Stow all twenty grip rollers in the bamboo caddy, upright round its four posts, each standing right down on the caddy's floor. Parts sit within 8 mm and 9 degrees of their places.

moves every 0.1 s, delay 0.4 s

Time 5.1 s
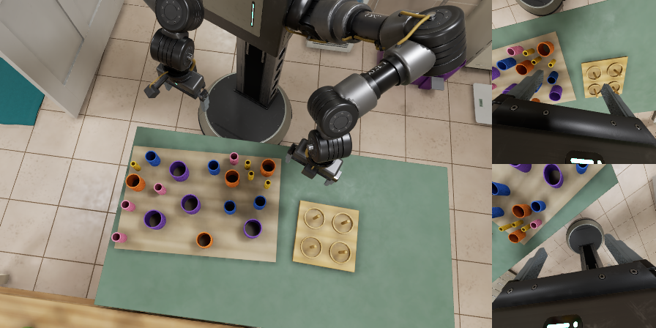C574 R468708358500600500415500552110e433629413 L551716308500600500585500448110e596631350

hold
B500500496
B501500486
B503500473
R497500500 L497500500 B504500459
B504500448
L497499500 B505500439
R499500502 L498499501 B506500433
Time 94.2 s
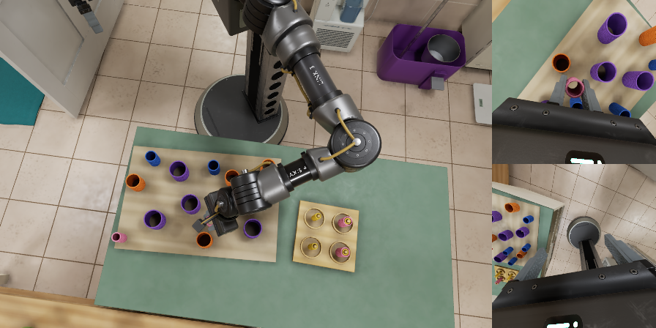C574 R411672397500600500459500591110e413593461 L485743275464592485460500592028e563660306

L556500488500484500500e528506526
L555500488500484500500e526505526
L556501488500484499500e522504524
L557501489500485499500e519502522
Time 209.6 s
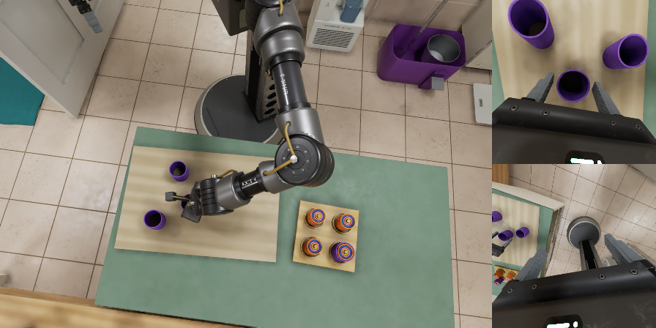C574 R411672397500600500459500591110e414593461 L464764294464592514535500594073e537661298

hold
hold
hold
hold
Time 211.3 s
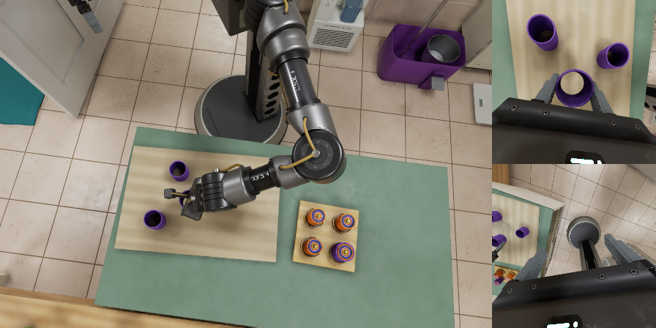C574 R411672397500600500459500591110e414593461 L467749293463592511530501595056e545658299

L547500495500481499500
L547500495500481499500
L547500494500481500500
L548501494500481500500
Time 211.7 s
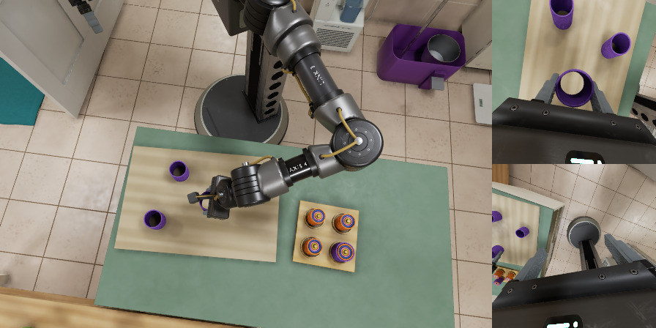C574 R412672397500600500459500591110e414593461 L483743291461592503507500600056e564660307

L548501494500481500500
L549501494500481500500e530504533
L549500494500481500500
L547500494500481499500
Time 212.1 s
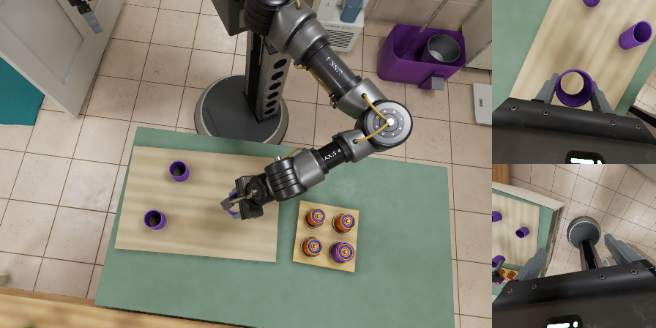C574 R411672397500600500459500591110e414593461 L503743288462592492480500598056e580662318

L547501495500481499500
L548500494500481500500e519502529
L549500494500481500500e518504530
L549500495500481500500
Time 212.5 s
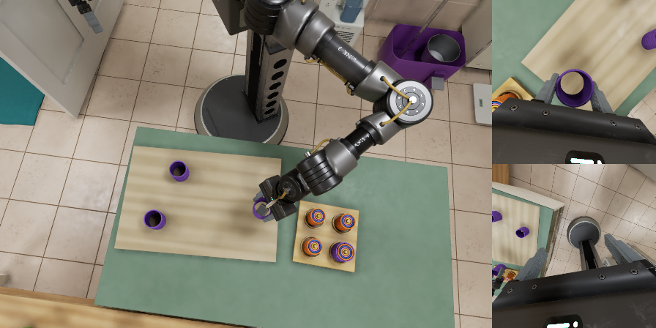C574 R412672397500600500459500591110e413592461 L523743285465592482454499589056e593663332

L549500495500481499500
L549501495500480499500
L548500495499481500500e510502523
L548500495499481500500e508504520
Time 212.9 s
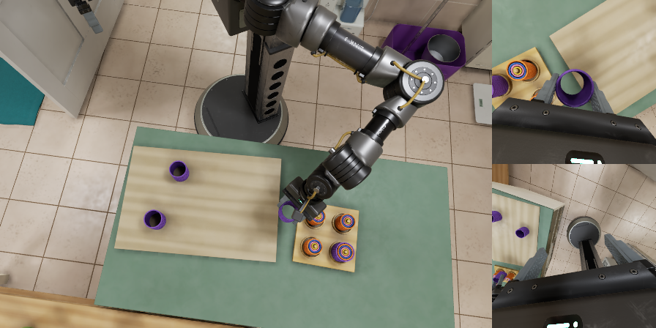C574 R411672397500600500459500591110e414593461 L543743283471592474432499573056e601664344

L550500495500481500500
L548500495500481499500
L544500496500481499500
L539500496500481499500
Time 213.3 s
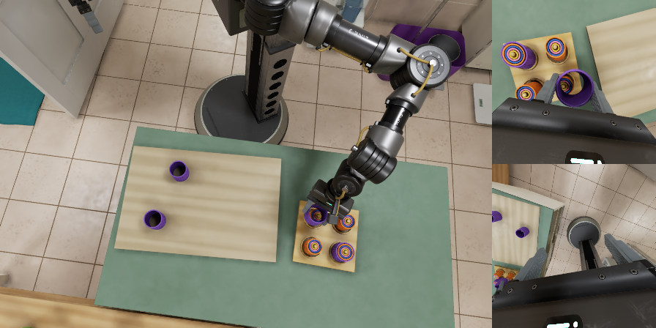C574 R411672397500600500459500591110e414593461 L563744280479592467414500552056e606663353

L530500497500484500500
L521500498500488500500e501504504
L511500499500493500500
L504500500
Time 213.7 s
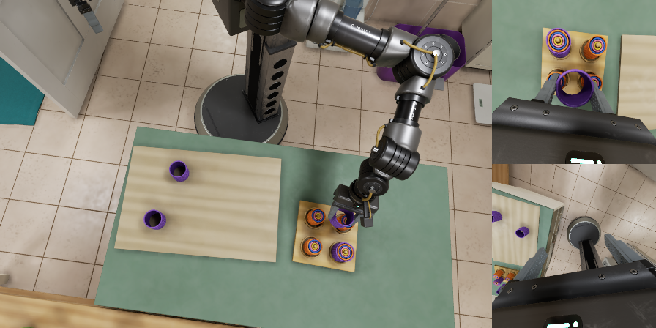C574 R412672397500600500459500591110e414593461 L582744278489592463404500527056e609663359

hold
hold
hold
hold
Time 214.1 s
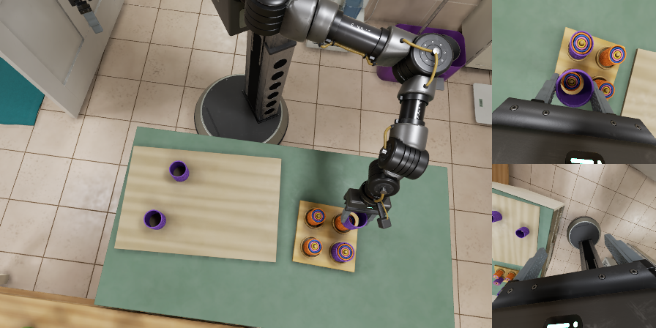C574 R411672397500600500459500591110e414593461 L590744277495592462401499512056e609664361

L499500501
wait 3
L500508500
L500516500
L500517499
L500515499
L500516500
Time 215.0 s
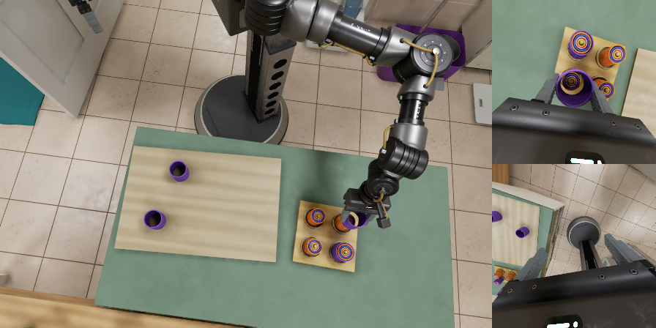C574 R411672397500600500459500591110e414593461 L590744278495592462401500512056e609664361

L500520501
L501526501
L500529500e496522501
L500524500
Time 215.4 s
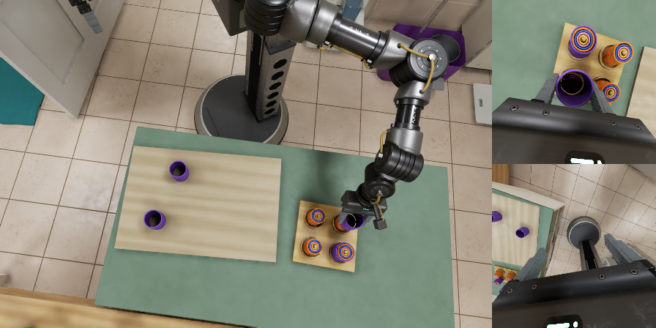C574 R411672397500600500459500591110e414593461 L590751277495592462401499512056e608667360

L500516500
L500507501
hold
hold
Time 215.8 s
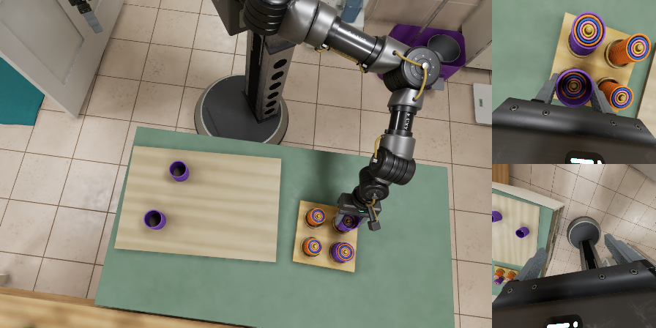C574 R411672397500600500459500591110e414593461 L590761277495592462401499512056e607674360

hold
hold
hold
L500500500500500500514
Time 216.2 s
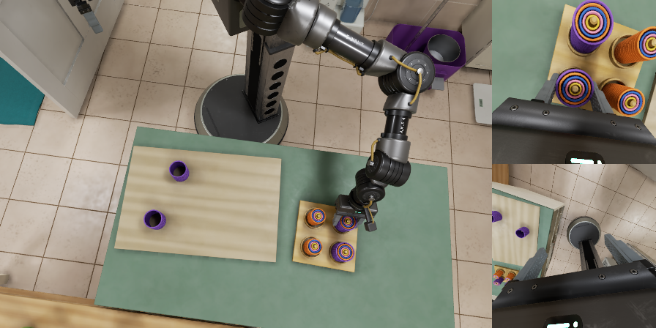C574 R411672397500600500459500591110e414593461 L590765277495592462401500512056e606677360

L500500500500500500512
hold
hold
L500500500
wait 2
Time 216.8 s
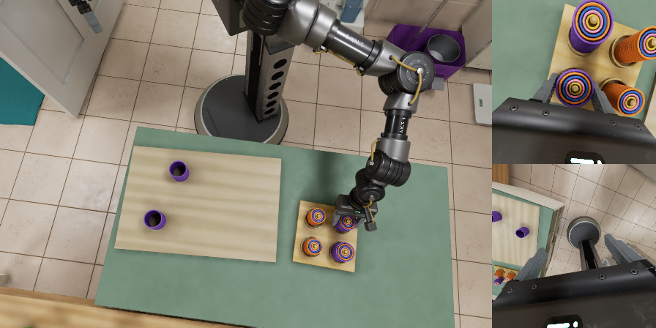C574 R411672397500600500459500591110e414593461 L590765277495592462401500512067e606677359

L500490500
L500480500
L500472500
L498467501500500500505
L488468504500504500500e504482504
L477473507500509500500
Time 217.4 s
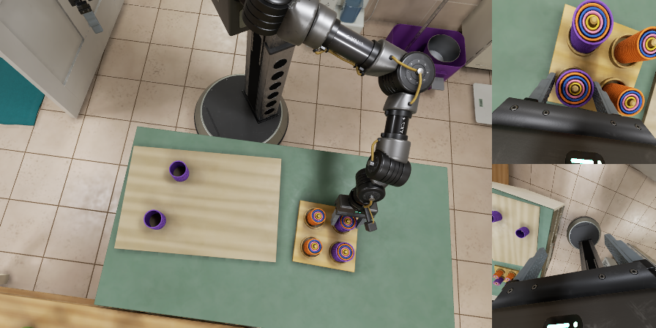C574 R411672397500600500459500591110e414593461 L590764277495592462401500512068e607676359

L468483509500515500500
L462492511500518500500
L459498511500519500500
L459500512500519500500e498503495
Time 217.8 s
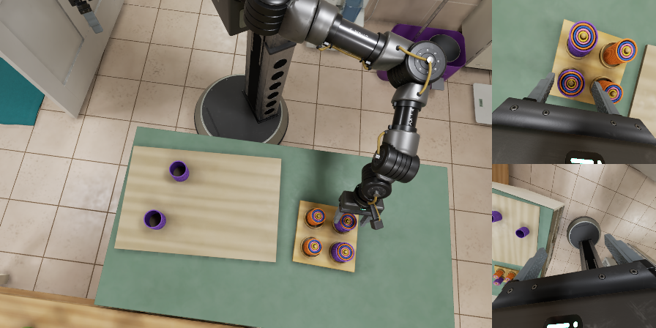C574 R411672397500600500459500591110e414593461 L588751278494592462401500514073e608668360

L459501512500519500500
L459501512500519501500
L459500513500520501500
L459500513500519500500
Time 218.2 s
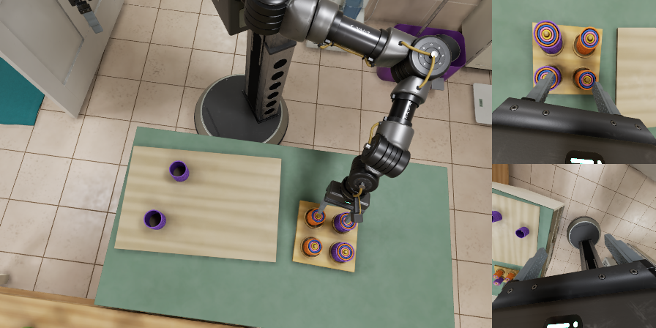C574 R411672397500600500459500591110e413593461 L573747282486592464407500536073e609665360

L459500513500519500500
L460501512501519500500e492504482
L460501512501519501500e491504481
L459500513500519501500e489503479
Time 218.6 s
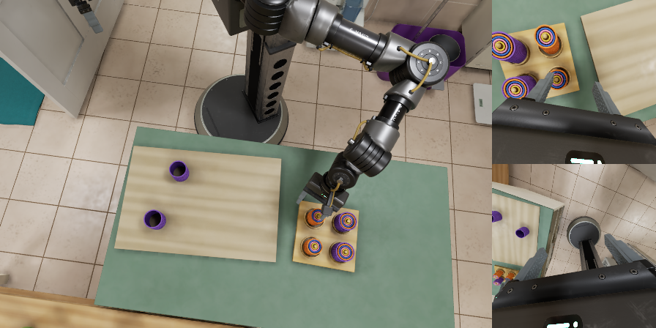C574 R411672397500600500459500591110e414593461 L556747287477592469420500560073e607665356

L459500513500519500500
L460500513500520500500
L460500513500519500500
L460500514500519501500
